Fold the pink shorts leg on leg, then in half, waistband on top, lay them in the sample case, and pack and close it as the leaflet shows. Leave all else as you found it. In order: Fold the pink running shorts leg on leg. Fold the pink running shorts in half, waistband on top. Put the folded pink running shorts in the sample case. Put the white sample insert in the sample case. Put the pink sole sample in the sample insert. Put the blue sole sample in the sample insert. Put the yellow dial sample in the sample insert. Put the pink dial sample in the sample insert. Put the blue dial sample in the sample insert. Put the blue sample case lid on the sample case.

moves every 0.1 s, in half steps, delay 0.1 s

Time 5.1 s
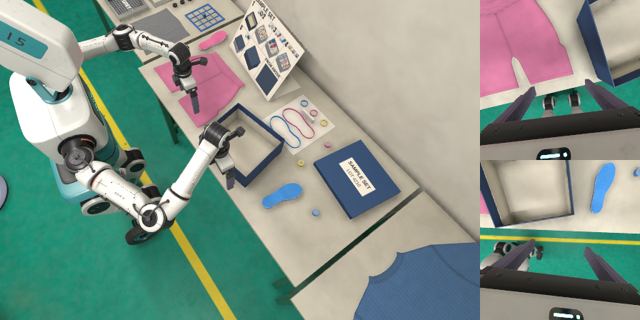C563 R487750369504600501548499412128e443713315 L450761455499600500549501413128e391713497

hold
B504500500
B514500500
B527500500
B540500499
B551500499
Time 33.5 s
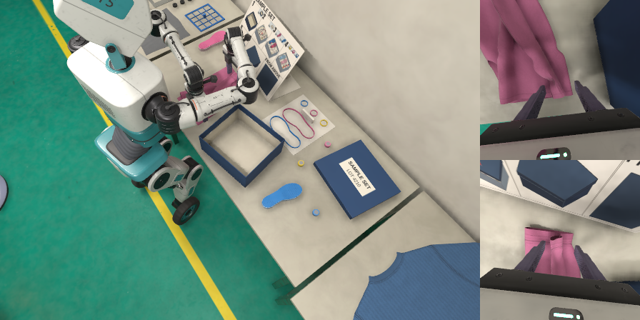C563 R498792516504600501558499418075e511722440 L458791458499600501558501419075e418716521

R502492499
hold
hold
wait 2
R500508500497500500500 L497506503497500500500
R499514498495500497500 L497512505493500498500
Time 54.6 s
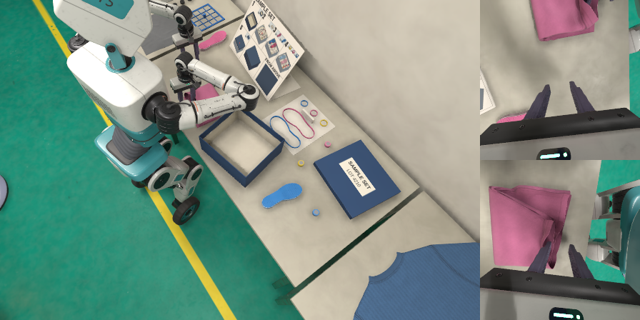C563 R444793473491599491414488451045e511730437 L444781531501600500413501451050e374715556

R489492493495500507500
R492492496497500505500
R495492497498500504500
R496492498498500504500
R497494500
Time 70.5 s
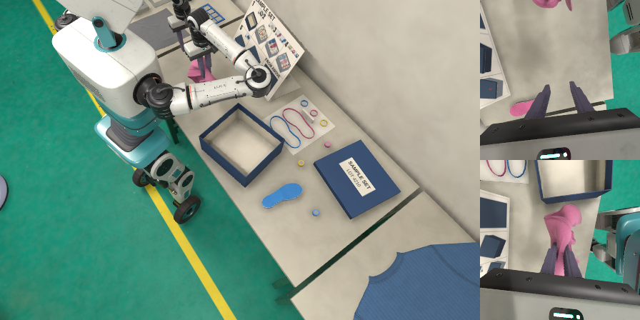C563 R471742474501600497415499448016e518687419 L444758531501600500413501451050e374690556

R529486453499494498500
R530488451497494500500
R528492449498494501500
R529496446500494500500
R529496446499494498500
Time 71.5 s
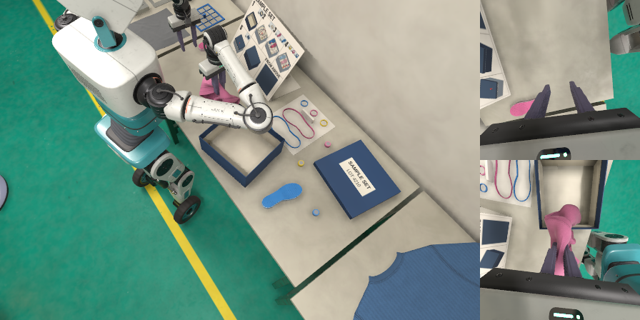C563 R487737448501600497421499439016e518688383 L444757531501600500413501451050e374690556

R527502450500496500500
R524502450500496500500
R523502448497494500500
R523502448497494500500
R524504450500494500500
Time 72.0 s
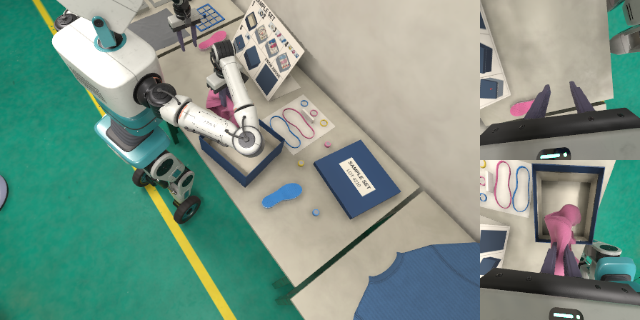C563 R494738434502600497424499435016e509689364 L444757531501600500413501451050e374690556

R522506451500494500500
R521506452500494500500
R520504455499494498500
R520502461499496498500
R519506467500496500500
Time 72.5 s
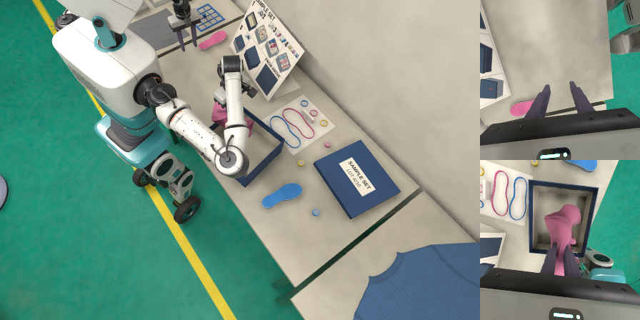C563 R500740421502600497428499430016e497690348 L444757531501600500413501451050e374690556

R520522471500496500500
R517538473499496498500
R512544480
R507542489500498500500
R503540495
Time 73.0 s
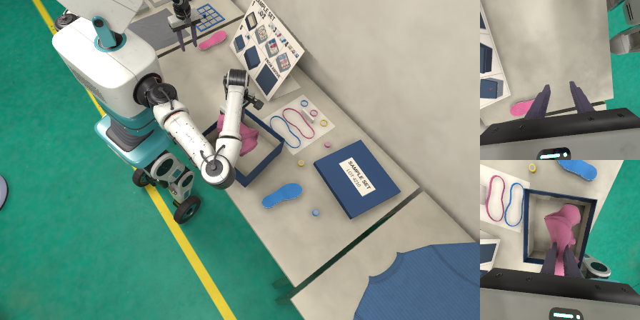C563 R504747413502600497430499428016e488689340 L444757531501600500413501451050e374690556

R502538499e495504494
R499532498
R499524498
R497522497
R497520497
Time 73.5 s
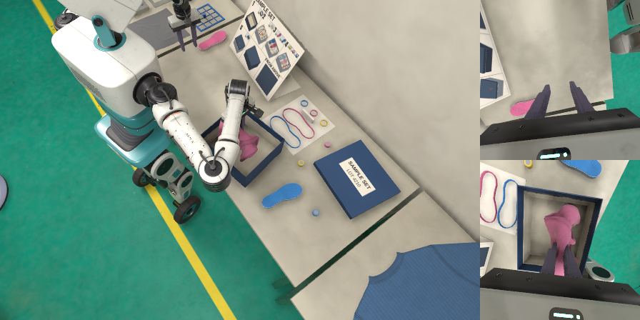C563 R505757412502600497431499428016e486689339 L444757531501600500413501451050e374690556

R497518497
R497514500
R497506500
hold
hold
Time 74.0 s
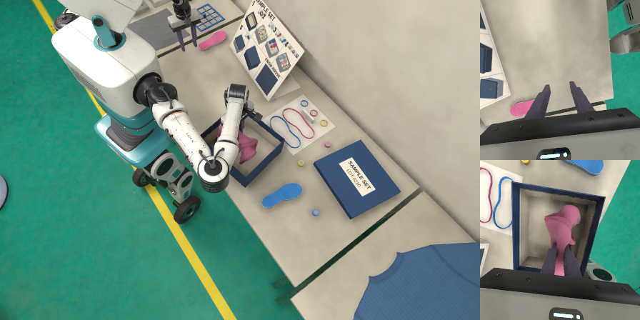C563 R504761412502600497431499428016e485688338 L444757531501600500413501451050e374690556

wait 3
R500502500
R499506498
R496510495
R495512494
R493514495
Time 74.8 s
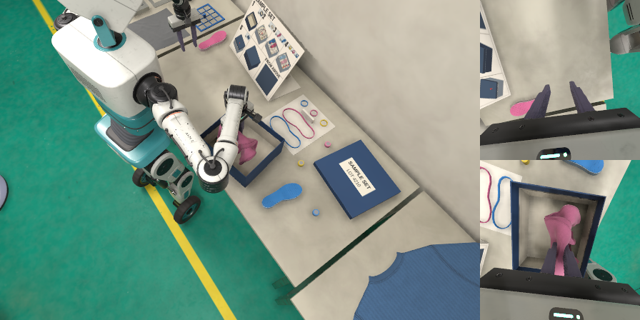C563 R504762412502600497431499428016e485688338 L444757531501600500413501451050e374690556

R493516495
R495520494
R495522494
R496522495500498500500
R496522498
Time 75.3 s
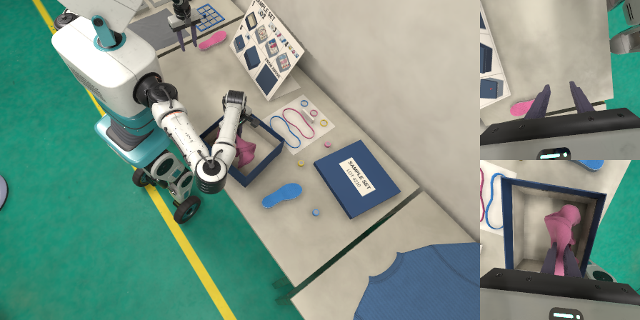C563 R502767410502600497431499428016e483687337 L444757531501600500413501451050e374690556

R499522498
R499522498
R500520500
R501518502
R503518503
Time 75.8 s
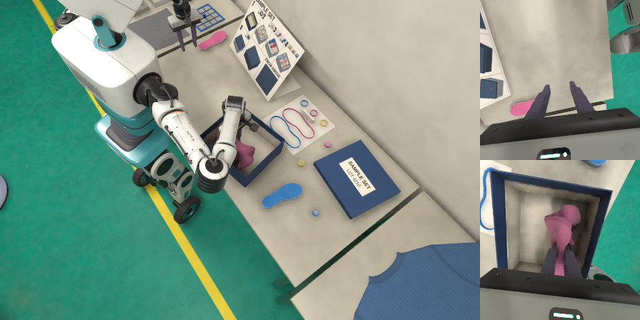C563 R502774410502600497431499427016e484686338 L444757531501600500413501451050e374690556

R503520503
R505520506
R506520511
R509520511
R510518512
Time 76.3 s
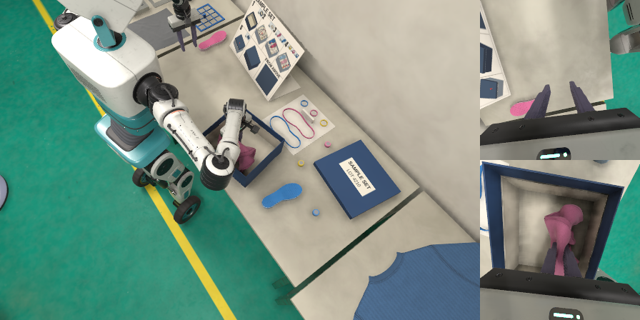C563 R503779411502600497431499427016e488687340 L444757531501600500413501451050e374690556

R513518513
R513518513
R513516513
R512514511
R512516511
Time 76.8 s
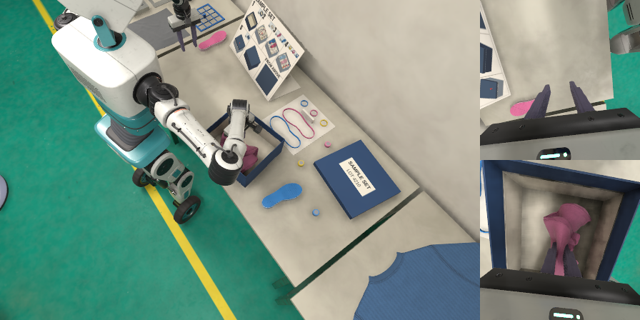C563 R506784415502600497431499427016e494688345 L444757531501600500413501451050e374690556

R510518512
R513516513
R513514513
R510512510
R509510508
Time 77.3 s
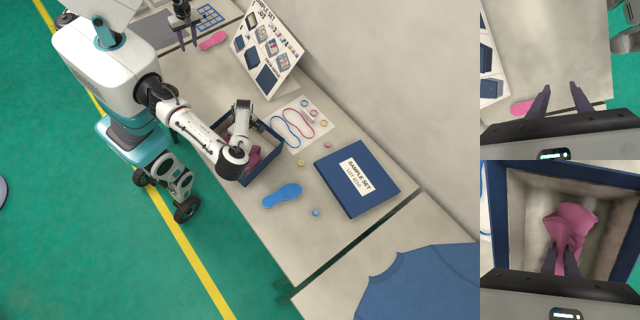C563 R509789418502600497431499427016e498690349 L444757531501600500413501451050e374690556

R508508507
R506506508
R503506507
R502506506
hold
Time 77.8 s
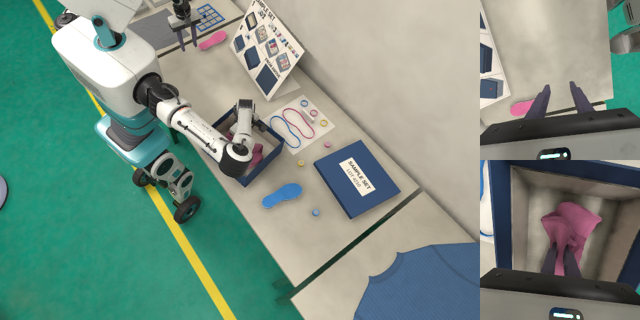C563 R511791420502600497431499427016e501691351 L444757531501600500413501451050e374690556

hold
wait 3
R501502502
hold
R500504500
hold
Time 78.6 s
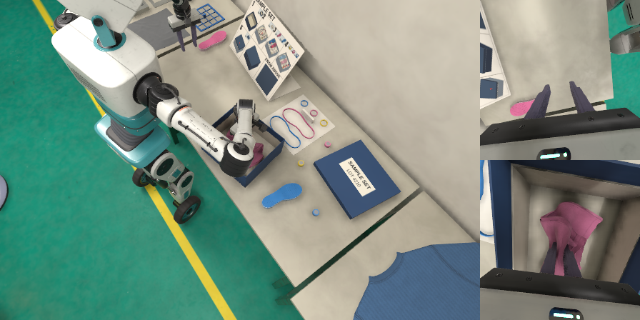C563 R512792420502600497431499427016e501692352 L444757531501600500413501451050e374690556

hold
hold
R500502500
hold
R500502500
hold
R500502500
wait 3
R500504500
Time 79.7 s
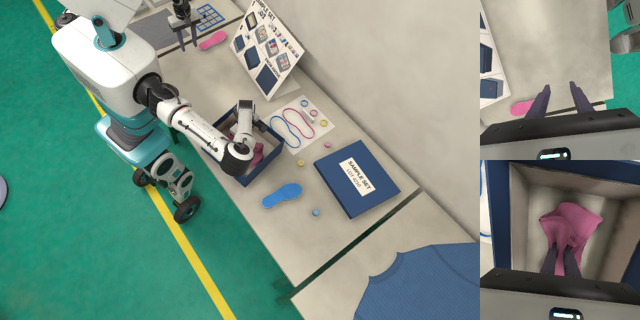C563 R511792420502600497431499427016e501692352 L444757531501600500413501451050e374690556

R500506500
hold
R500504500
R500504500
R501504502
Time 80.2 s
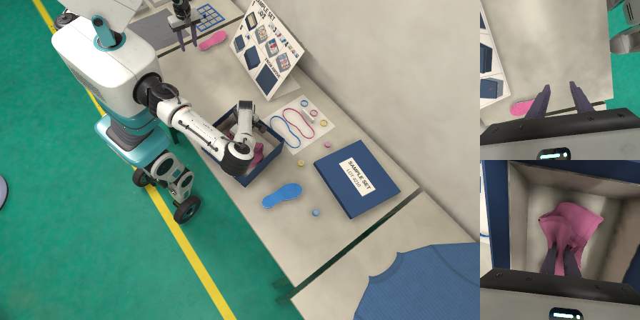C563 R511793420502600497431499427016e501692352 L444757531501600500413501451050e374690556

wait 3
R500504500
hold
R500502500
L500500500
hold
hold
R500502500500500500514
R500502500500500500510
R499502498
hold
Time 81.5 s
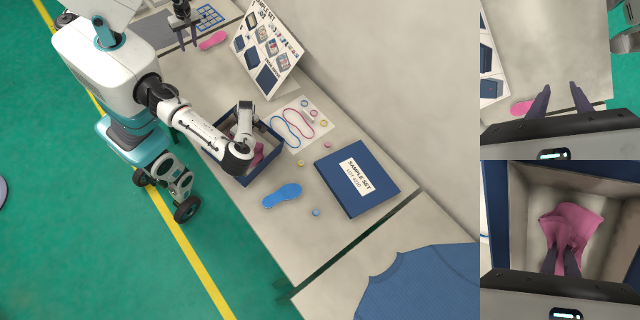C563 R511793420502600497431499427017e502692353 L444757531501600500413501451050e374690556

hold
hold
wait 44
R500502500500500500510
hold
hold
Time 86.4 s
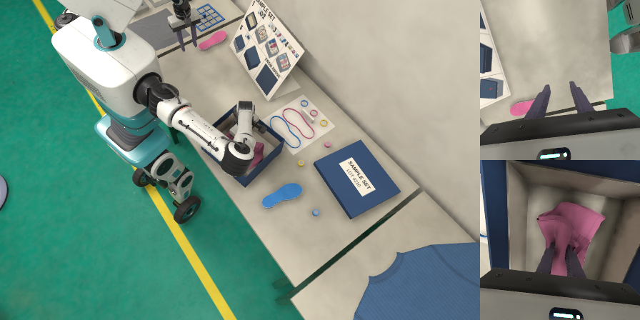C563 R511794420502600497431499427028e502692353 L444757531501600500413501451050e374690556

hold
R499500498500500500510
R499502498
hold
R500502500
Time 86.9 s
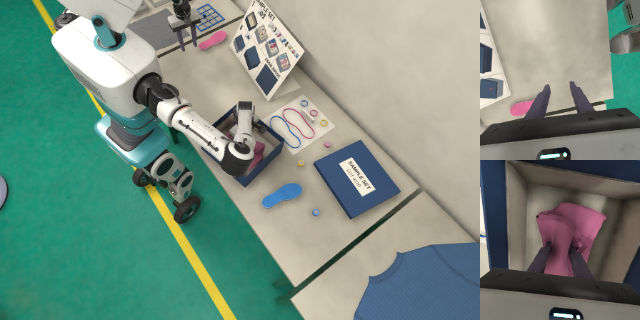C563 R511794420502600497431499427046e501692352 L444757531501600500413501451050e374690556

R500502500
hold
R500504500
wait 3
R500502500
hold
hold
R499502498
R500504500
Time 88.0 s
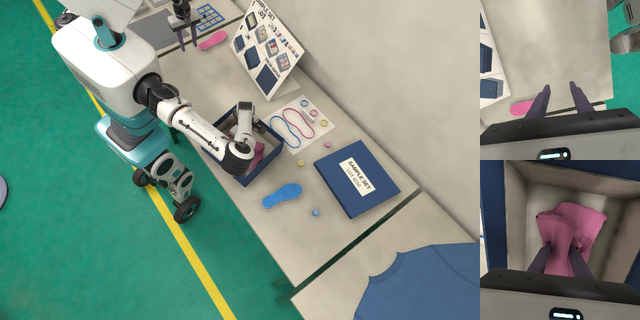C563 R511795420502600497431499427046e502692353 L444757531501600500413501451050e374690556

hold
R500502500
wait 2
R500504500
hold
R500502500
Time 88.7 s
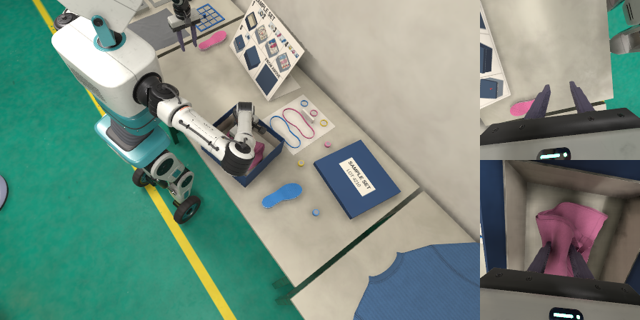C563 R511795420502600497431499427046e502692353 L444757531501600500413501451050e374690556

hold
hold
hold
R500504500
hold
R500502500
hold
hold
hold
hold
R500504500
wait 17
R502502499500500500510
hold
R500502500
hold
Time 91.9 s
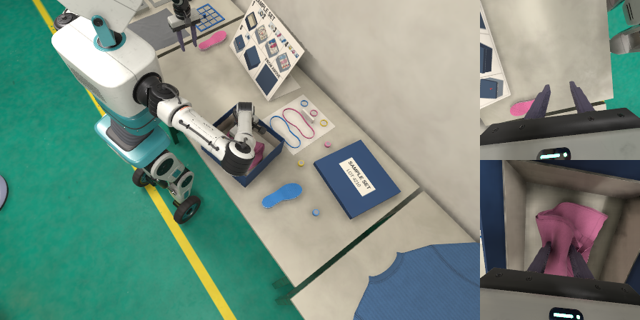C563 R511795420502600497431499427051e502692353 L444757531501600500413501451050e374690556

R499502498500500500510
hold
hold
R499504498
R499504498500500500510
hold
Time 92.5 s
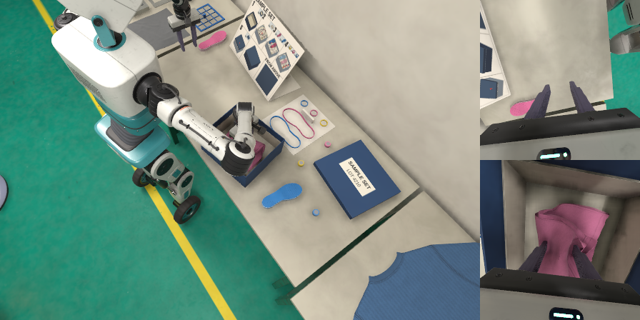C563 R511795420502600496431499427065e502692353 L444757531501600500413501451050e374690556

hold
hold
R499502498500500500511
hold
R500504497
hold
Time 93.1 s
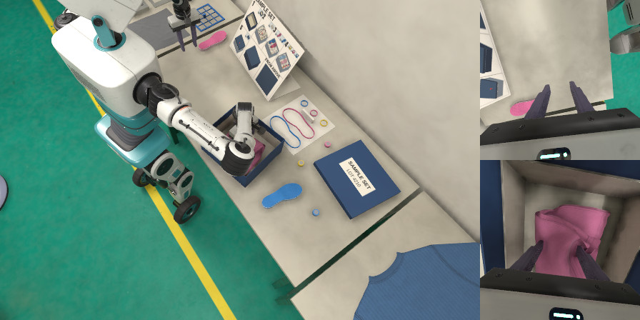C563 R511795420502600496431499427086e502692353 L444757531501600500413501451050e374690556

R500502497500500500510
hold
R499504498
hold
R499504498500500500511
hold
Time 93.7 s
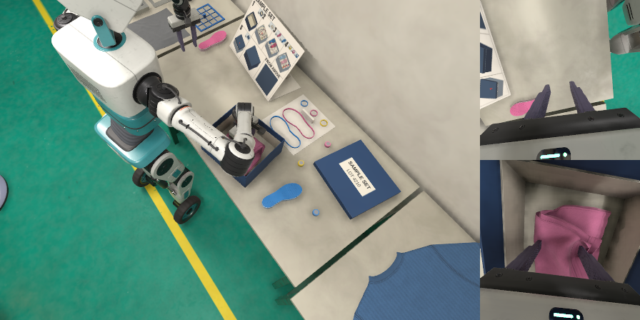C563 R510795419502600497431499427095e502692353 L444757531501600500413501451050e374690556

R497504497
hold
hold
hold
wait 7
R500492497
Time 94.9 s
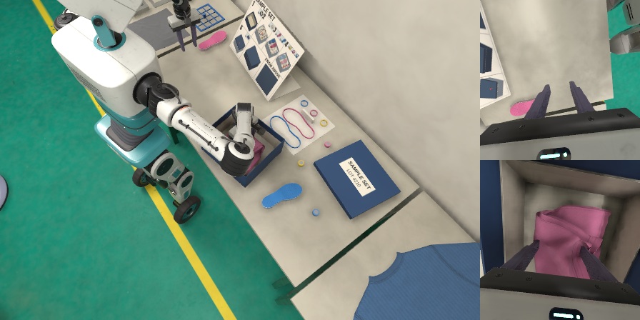C563 R510795419502600497431499427105e501692352 L444757531501600500413501451050e374690556

R499478496
R499462498
R498450501501500502497
R501444502
R504444502500500500490
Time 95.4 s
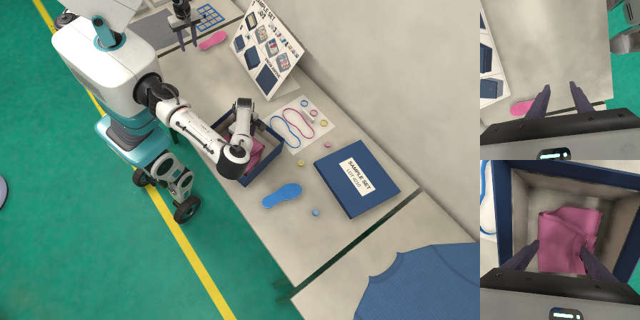C563 R510786419501600497431499427106e499690349 L444757531501600500413501451050e374690556

R505444503
R508442504498500501487e492506493
R512444506
R518448509500502500487
R527454517500506500500
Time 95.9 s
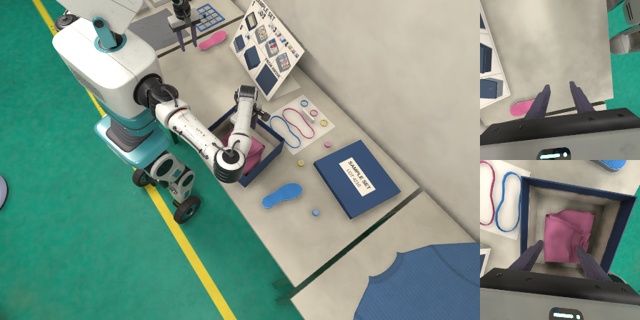C563 R512770420501600497431499428079e496690347 L444757531501600500413501451050e374690556

R532464521500508500495
R531474519500506500500
R523484512500504500500
R512492506
hold
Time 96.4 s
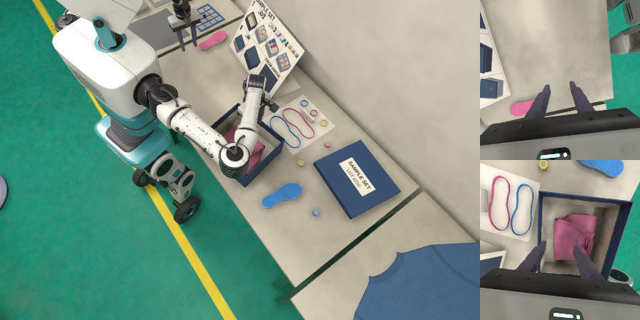C563 R519763424501600497427499431070e500691351 L444757531501600500413501451050e374690556

hold
hold
B500500505
B500500519
R500500503 L498500501 B500500536
B500500547
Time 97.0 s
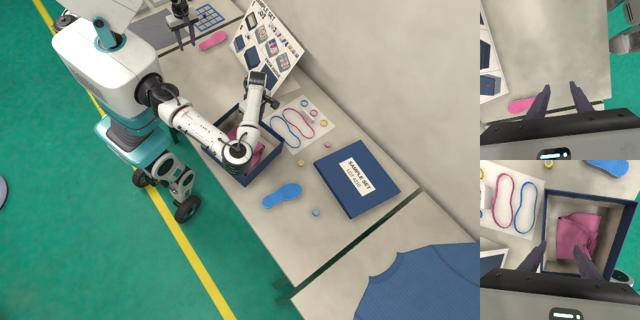C563 R520762427501600497429499430070e502691353 L442757532501600500414501449050e371690555

B500500548
B500500537
B500500519
L502500499
R500500497
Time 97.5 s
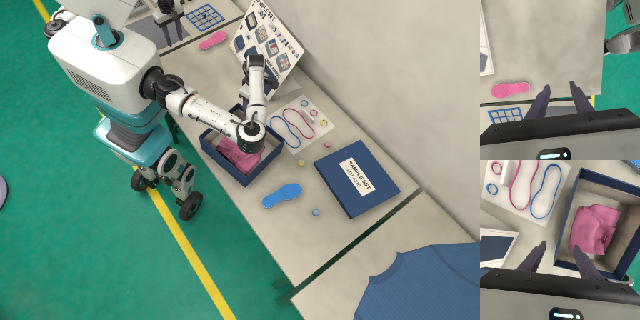C563 R519762446502600497440499420070e512691371 L427757539501600500422501437050e353690552

hold
L500500500
hold
hold
R513500503500502500503
R528500506500504500495
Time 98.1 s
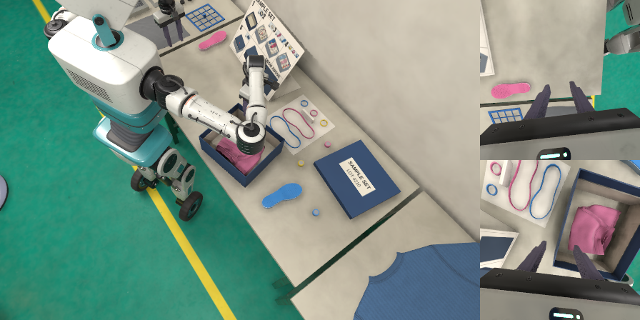C563 R519762446502600497440499420070e512691370 L427757539501600500422501437050e354690552

R544498510500506500500
R558494515500508500491
R572492516500508500500
R582492516499510498496
R585496516500510497500
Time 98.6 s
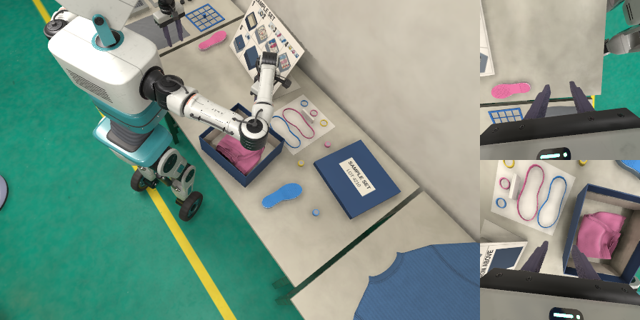C563 R532761449501600497435498424061e515692375 L427757539501600500422501437050e354690552

R584498515500510497496
R585498516499510498500
R585496519500512500496
R586496518502512499500
R587496515500510497496
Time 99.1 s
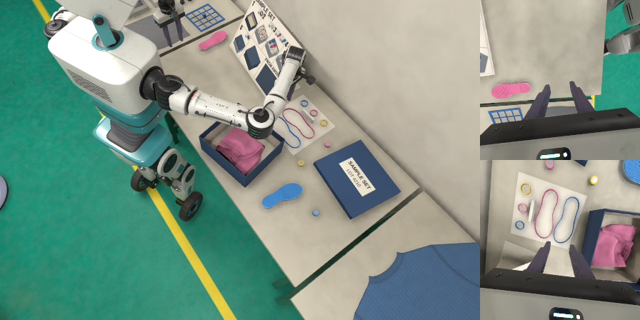C563 R556760453500600496428497431049e520694386 L427757539501600500422501437050e354690552

R585496513499510496500
R584496515500510497496
R579496516500510497500
R571496518500508497500
R554496513499506496500
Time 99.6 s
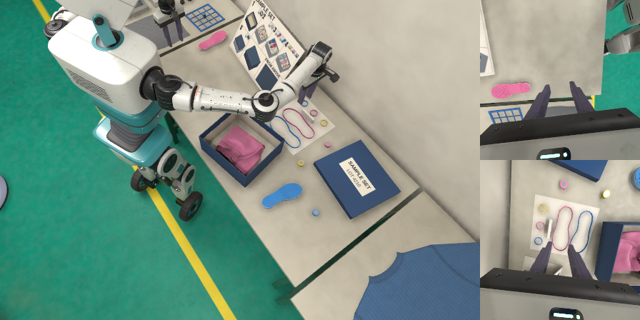C563 R576759456499600497422497438041e524695404 L427757539501600500422501437050e354690552

R536496507499504496500
R520496502
R508498501500502497503
hold
hold
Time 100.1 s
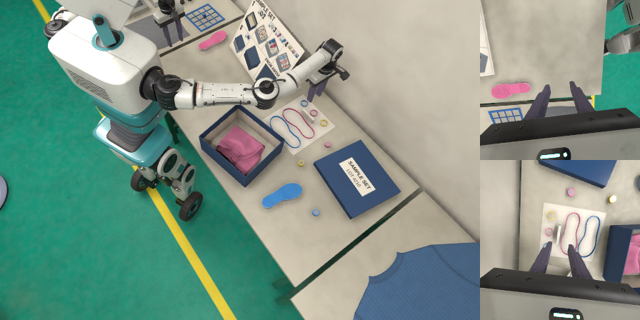C563 R586758459501600497419499441041e524695414 L427757539501600500422501437050e354690552

hold
R500500500500500500503
R500500500500500500496
hold
hold
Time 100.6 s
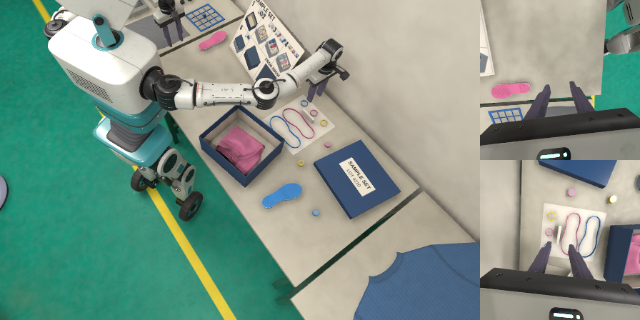C563 R587758459501600497419499441040e524695414 L427757539501600500422501437050e354690552

hold
R500504500 L500504500
R500516500e501510502 L500516500e499514498
R500532500e500526500 L500532500e499532498
R500544500e500542500 L500544500e500546500
R500550500e500544497 L500550500e500548503
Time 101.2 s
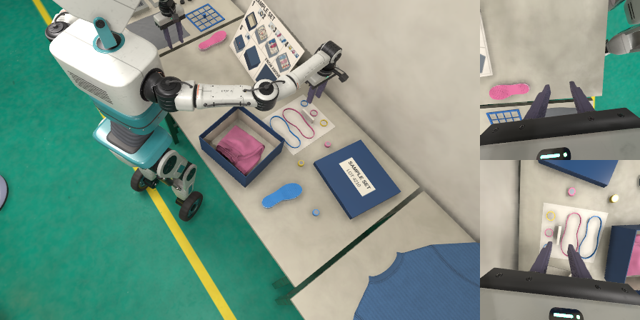C563 R587762459501600497419499441040e524697414 L427761538501600500422501437050e354694552

R500548500e500542500 L500548500e500544500
R500544500e500542500 L500546500e500544500
R500538500e500540500 L500538500e500538500
R500534500e500534500 L500532500e500532500
R500528500e500528500 L500528500e500528500
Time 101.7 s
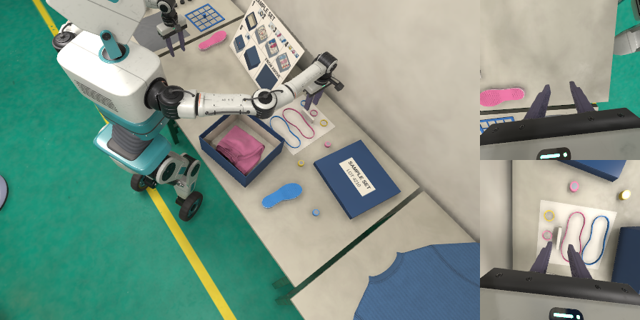C563 R587775459501600497419499441040e524709414 L427774539501600500422501437050e354706552

R500526500e500526500 L500528500e499526498
R500522500e500526500 L500522500e500526500
R500512500e501520502 L500510500e500518500
L500502500
hold
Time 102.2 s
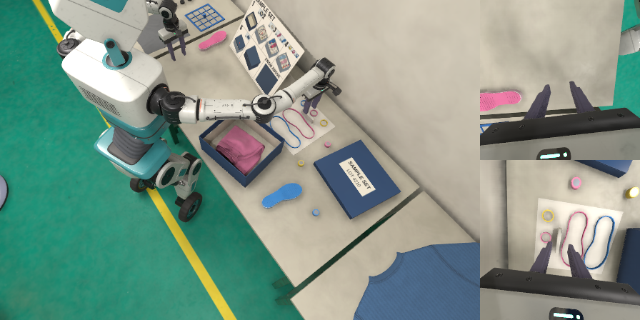C563 R587781459501600497419499441040e524716414 L427780539501600500422501437050e354713552

hold
hold
R501506502500500500503
R503512500500500500497
R504522502
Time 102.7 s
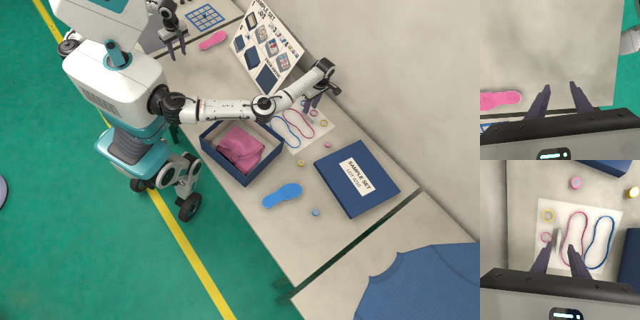C563 R587781459501600497419499441040e524716414 L427780539501600500422501437050e354713552

R504528502500500500492
R503530500
R502528499
R502528499
R500528500500500500496
